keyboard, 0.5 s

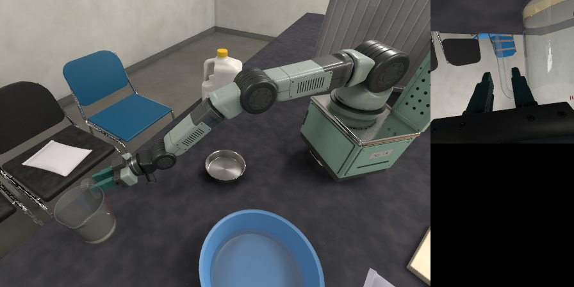R -362 550 406, -92 31 -26, 27 0 -96, 32. Camera 651, 0 69 73, 100 0 0

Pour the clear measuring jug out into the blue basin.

> a15 f4 s5
